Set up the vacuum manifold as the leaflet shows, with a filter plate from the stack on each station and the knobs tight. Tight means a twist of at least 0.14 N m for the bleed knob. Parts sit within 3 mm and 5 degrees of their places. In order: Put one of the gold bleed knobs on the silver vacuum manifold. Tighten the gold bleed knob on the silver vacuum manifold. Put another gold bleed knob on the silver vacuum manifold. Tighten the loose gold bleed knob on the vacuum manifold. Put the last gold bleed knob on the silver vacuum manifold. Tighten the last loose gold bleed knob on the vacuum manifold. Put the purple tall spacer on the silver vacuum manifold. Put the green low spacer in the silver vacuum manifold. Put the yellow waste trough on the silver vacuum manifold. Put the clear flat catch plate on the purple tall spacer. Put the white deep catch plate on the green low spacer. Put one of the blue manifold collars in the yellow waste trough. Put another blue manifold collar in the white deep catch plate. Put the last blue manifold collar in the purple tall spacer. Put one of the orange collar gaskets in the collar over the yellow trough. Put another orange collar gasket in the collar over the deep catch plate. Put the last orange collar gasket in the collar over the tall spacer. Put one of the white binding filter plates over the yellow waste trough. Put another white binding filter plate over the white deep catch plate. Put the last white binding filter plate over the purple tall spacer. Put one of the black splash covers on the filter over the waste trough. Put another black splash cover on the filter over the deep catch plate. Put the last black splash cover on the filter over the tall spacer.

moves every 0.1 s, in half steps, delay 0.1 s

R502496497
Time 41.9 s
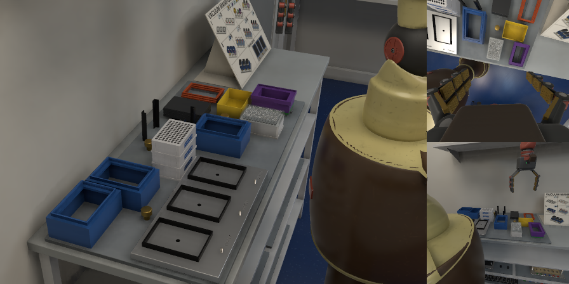C532 R554633624500600500506500600132e590501549

B498498500
B491492500
B483484500
R510498503 B476476500
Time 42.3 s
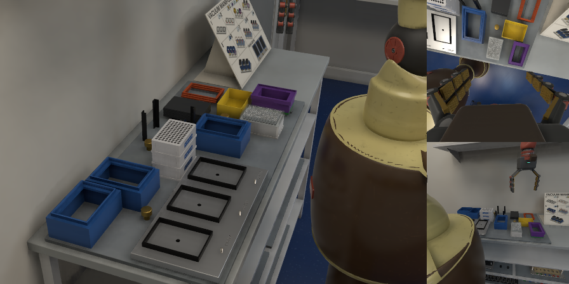C532 R556633626501600500506500600132e593501552

B472472500
B471472500
B473474500
B479479499
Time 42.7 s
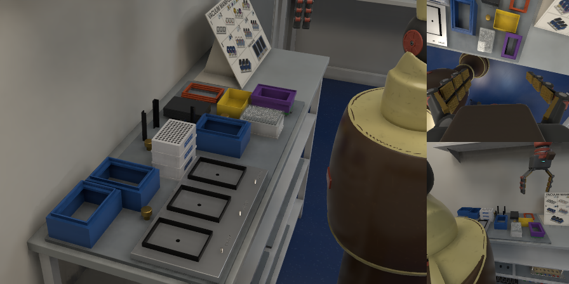C532 R570634638500600499506501600132e605502562

B486486499
hold
hold
hold
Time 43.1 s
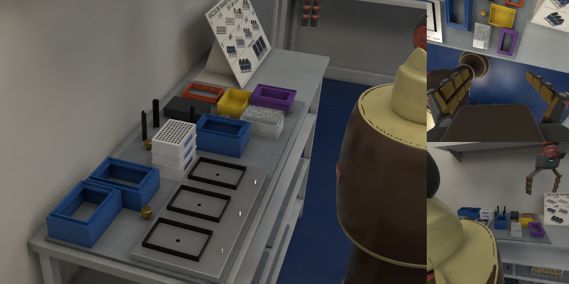C532 R573633640500600500506500600132e609501564

hold
hold
hold
hold
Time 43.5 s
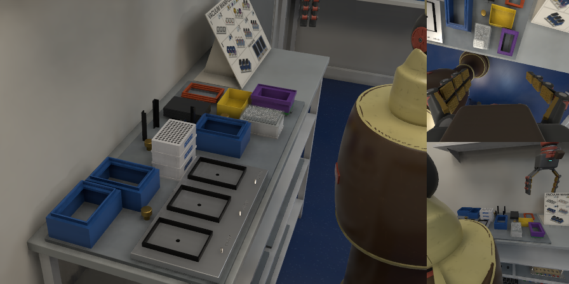C532 R573633641500600500506500600132e609502565

hold
hold
hold
hold
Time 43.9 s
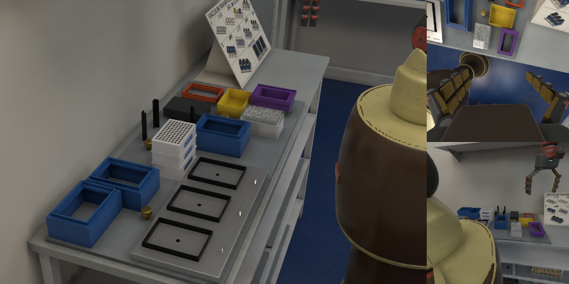C532 R573633640500600500506500600132e609501565

R503502499
R504512498e498518503
R504526498e498532503
R502540497e498544503
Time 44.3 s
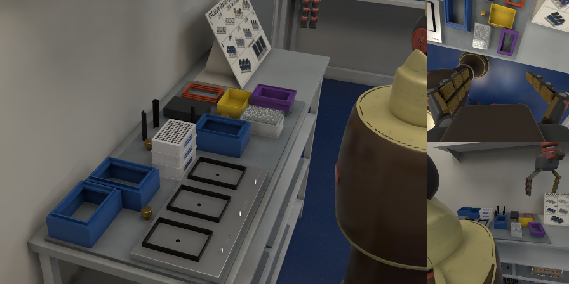C532 R573637640500600500506500600132e609504565

R501548498e496548507
R502552497e495550509
R502544497e497546505
R502536497e499544502
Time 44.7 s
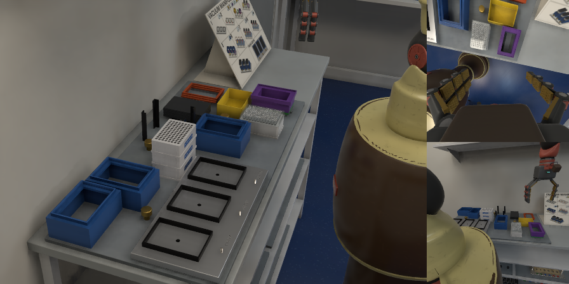C532 R573647640500600500506500600132e608514566

R502536497e499544502
R502540497e498546503
R503542499e497546505
R503542499e497546505
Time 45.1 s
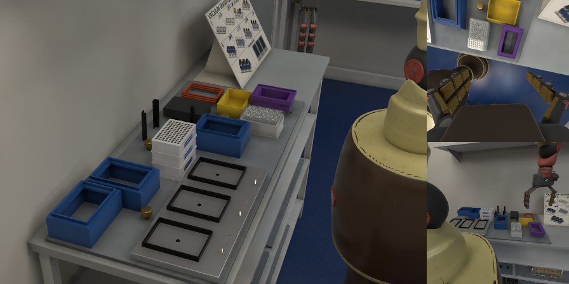C532 R573656640500600500506500600132e608523566

R503538499e498544503
R502536497e499544502
R502538497e499544502
R502540497e498546503
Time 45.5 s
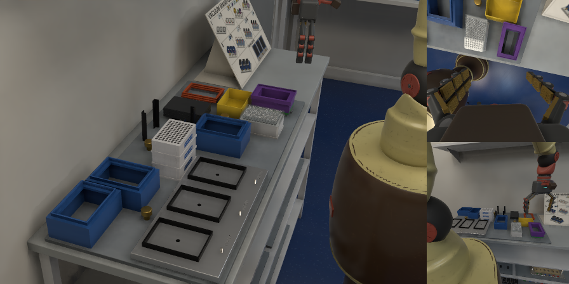C532 R573664640500600500506500600132e609531566

R501538498e498546503
R501532498e500544500
R501520498e501534498
hold
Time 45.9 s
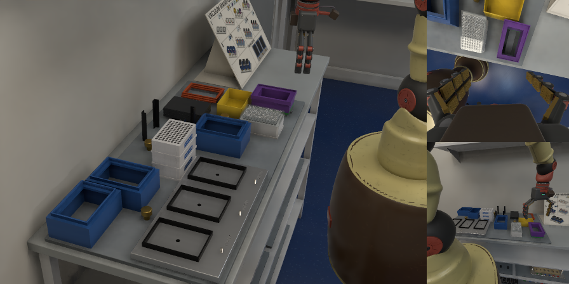C532 R573671640500600500506500600132e609539565

hold
hold
hold
hold
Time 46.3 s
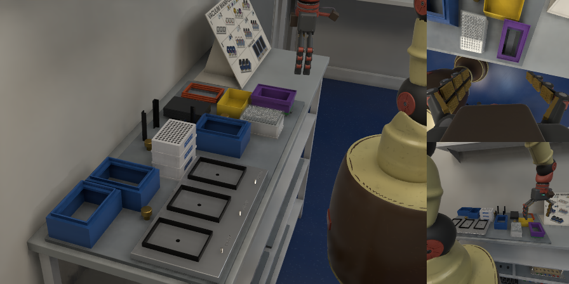C532 R573671640500600500506500600132e609540565

hold
R496494495500496500500
R488492493500492500460
R473498491500486500460
R458508489500478500460
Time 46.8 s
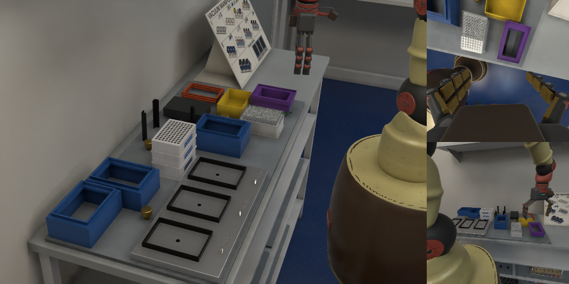C532 R571671640500600500502500600132e608540565

R438516484500468500500
R422522482502460501500
R408530478501452503460
R398536476499446502460
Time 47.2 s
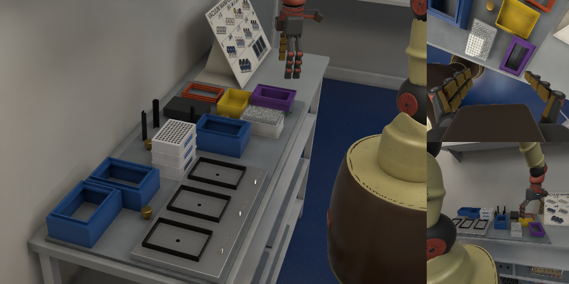C532 R558675637501600500479500598118e600543568

R394540471499442502460
R393540469501442503460
R397538469501444503460
R403538472501448503460
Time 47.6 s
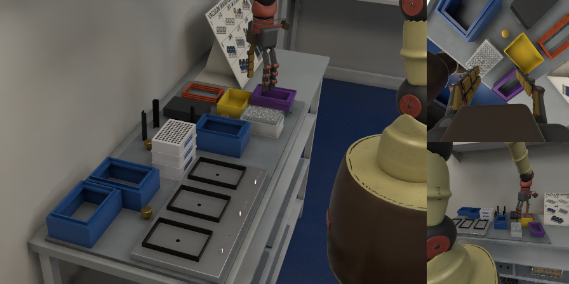C532 R536684632501600500442501581082e587549571

R417548479501456503500
R433560483501462503500
R452568487499472502500
R466564491499480502500
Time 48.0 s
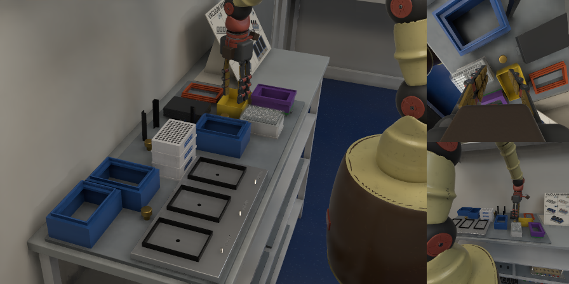C532 R520695629501600500420501560046e575558575

R481548496501490503500
R493528496501494503500
R502510497501498503500
R504502498
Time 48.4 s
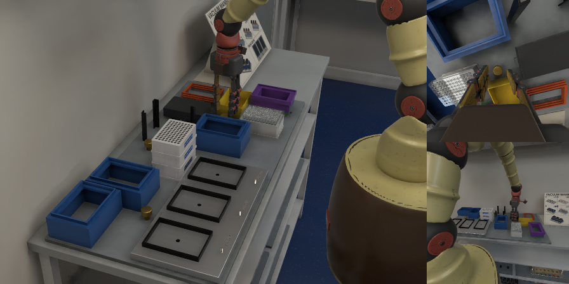C532 R516704628501600500416501554046e572562577

hold
hold
hold
hold
hold
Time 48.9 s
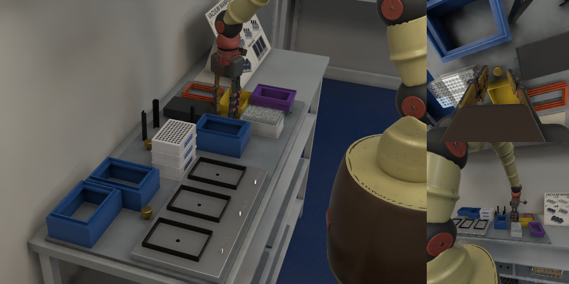C532 R516704628500600500416500554046e572562577

R505494496
R505492496
hold
hold
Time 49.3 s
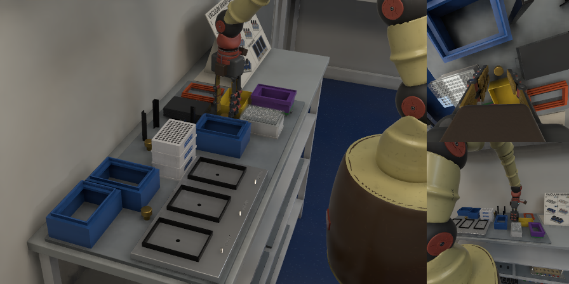C532 R517704628500600500416500554046e572562577

hold
R502510501
R501524503
R502530501
R502522501
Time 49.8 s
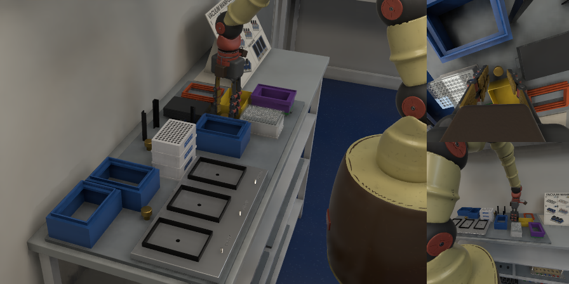C532 R517707628501600500416501554046e570565579

R503512499
R504506498
hold
hold
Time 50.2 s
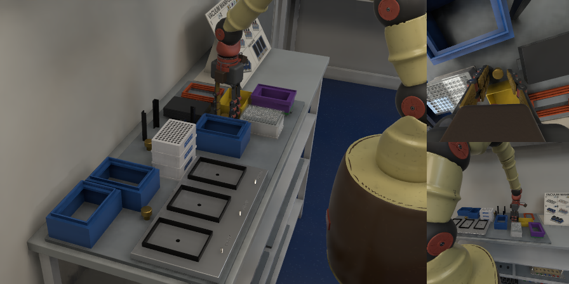C532 R517710629500600500416500554046e570566579

R501496498500500500475
hold
hold
hold
hold
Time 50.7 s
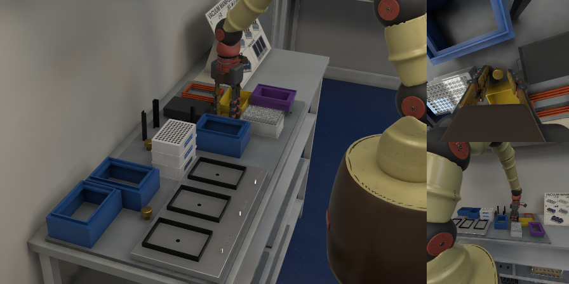C532 R517711629501600500416501554046e570566579

hold
hold
hold
hold
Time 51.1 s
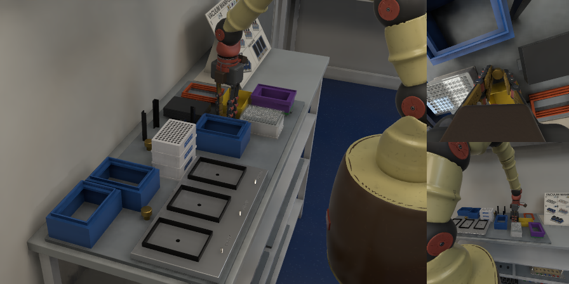C532 R517710629500600500416501554027e570566579

hold
hold
R504488498
R504478498
R504468498
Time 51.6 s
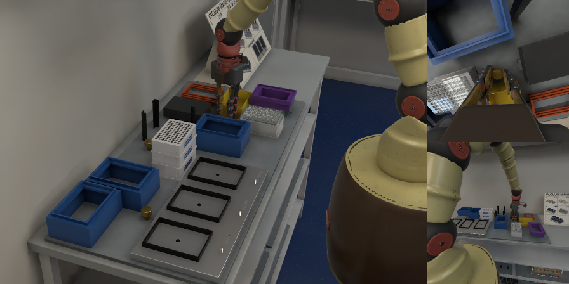C532 R517710629500600500416501554026e571565579

R504468498
R503472499
R500478500
hold
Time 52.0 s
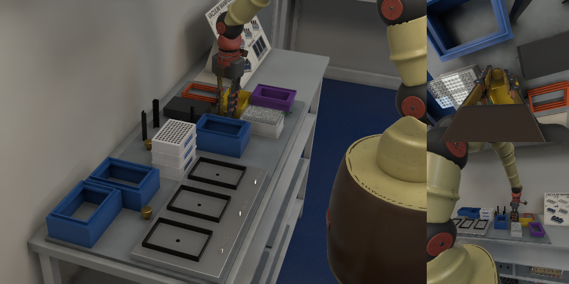C532 R517704629500600500416500554026e572562577

hold
hold
hold
R504488493
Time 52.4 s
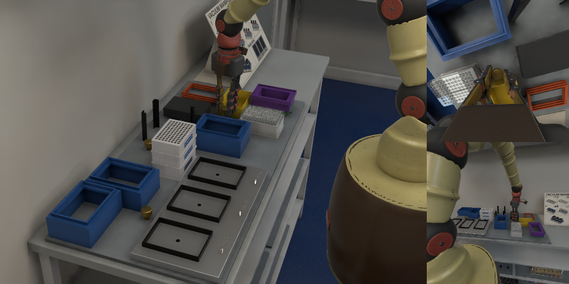C532 R517704629501600500416501554026e572562577

R503480488502496501500
R501464482502492501500
R501450475500488500500
R502438466500484500500
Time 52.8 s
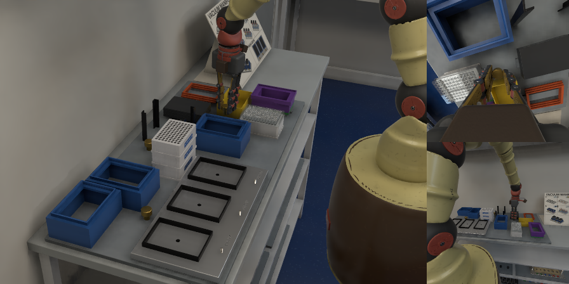C532 R517698626500600500413500550026e575558574

R502436457498480499500
R505442449498476499500
R505454440498472499500
R507472430500466500500
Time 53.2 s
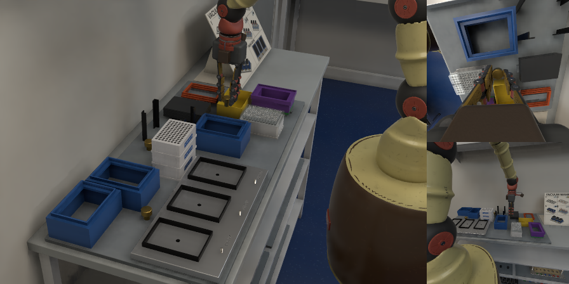C532 R517687616500600500406500535026e579551565

R508486423500462500500
R509498415498460499500
R508504412498460499500
R507506411498460499500
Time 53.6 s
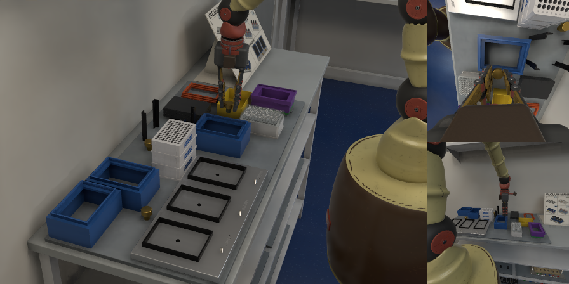C532 R519687600501600501400501509026e582547556

R506506413499460502500
R507506411499460502500
R508506412497458501500
R506504413498458499500
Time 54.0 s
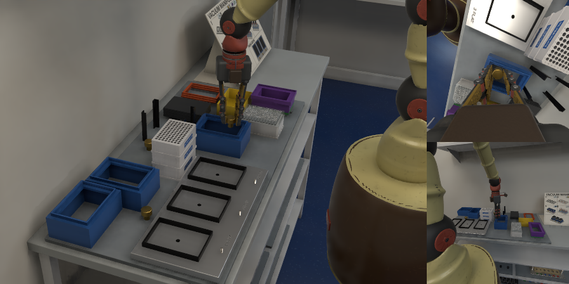C532 R520689583500600501402500480026e584544548

R507506414498460499500
R507508414499460502500
R509510415497458501500
R506508415497458501500
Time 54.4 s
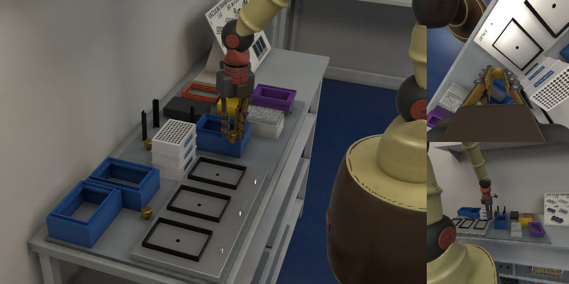C532 R521691566500600501412500453026e585543541

R505506414498460499500
R505506414500460500500
R506508415499460502500
R507510414497458501500
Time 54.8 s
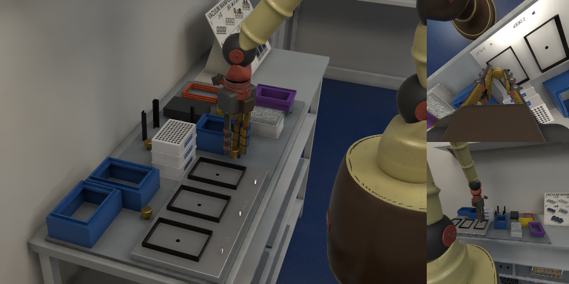C532 R521693549500600502429501429026e585542534

R507508414497458501500
R506506413497460501500
R506504415497460501500
R506506420498462499500
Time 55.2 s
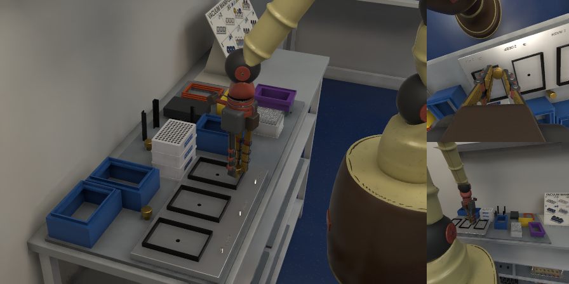C532 R522695531500600501452501412026e585543527

R506506427498464499500
R506506436498468499500
R506504443497472501500
R505502452497476501500
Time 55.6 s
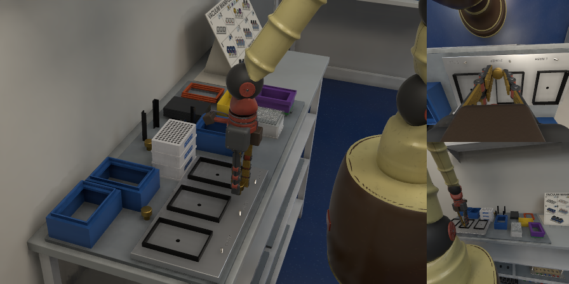C532 R522697517500600501474501403026e584543522

R506502459497480501500
R504502470497486501500
R503504479498490499500
R503506488500494500500
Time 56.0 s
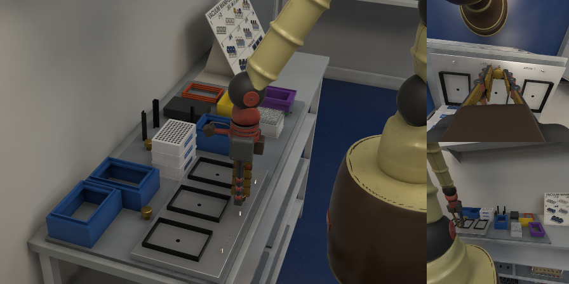C532 R523698510500600501485501401026e583544519

R502508492500496500500
R503506499
R502502501
R501500503
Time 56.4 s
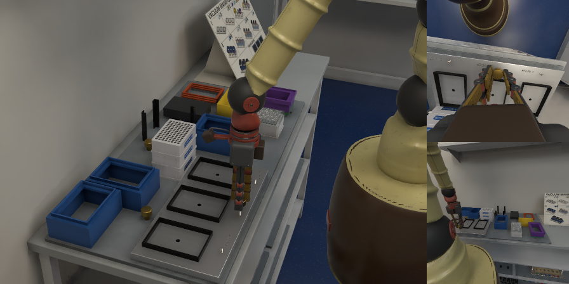C532 R523700509500600501487501401026e582545518

hold
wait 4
R503496502
R503496507
hold
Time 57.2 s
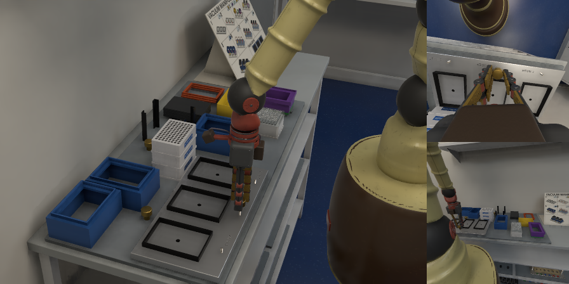C532 R523700509500600501487501401026e582545518

hold
hold
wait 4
R505500503
R507502504
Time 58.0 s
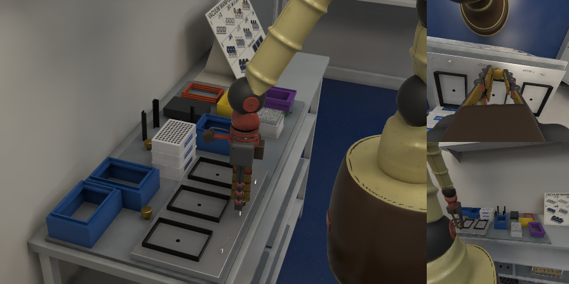C532 R523700510500600501487501401026e582545518

R508504502
R505502503
R503504502
R502504501
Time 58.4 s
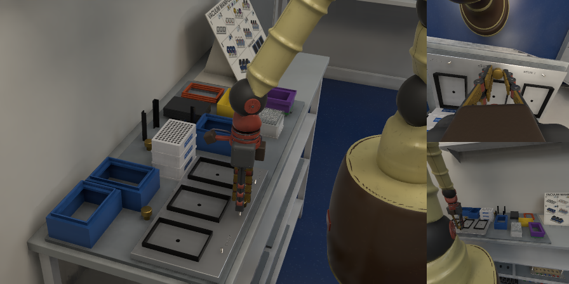C532 R523702510500600501487501401026e581545518

R502504501
R502506501
R503508502
hold
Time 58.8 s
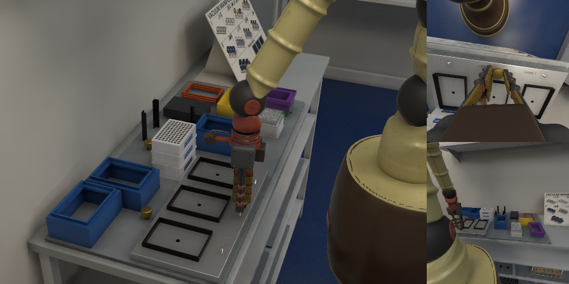C532 R523702510500600501487501401026e581546518

hold
R502502501
R500498500
R500494500
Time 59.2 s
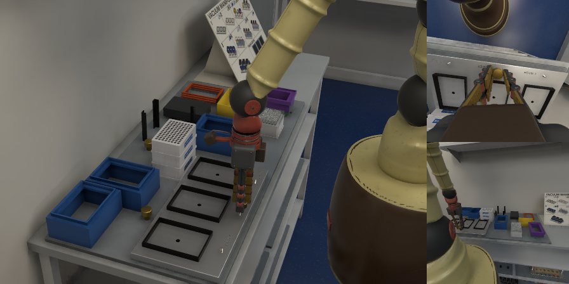C532 R524702510500600501487501401026e581546518

R500490500
hold
hold
hold
